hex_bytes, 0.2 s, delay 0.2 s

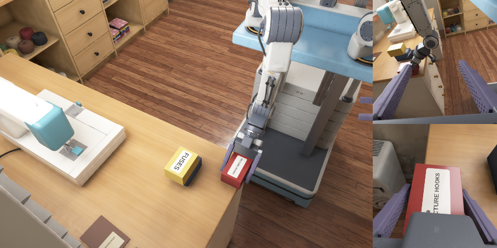R 127 849 489, -41 62 -67, -85 0 52, 80. L 479 611 555, -87 31 39, 46 18 87, 80. Camera 1651, -4 76 64, 100 5 0

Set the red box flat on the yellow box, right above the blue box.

8227FB7EA7F87F97F744A800800800800800800000
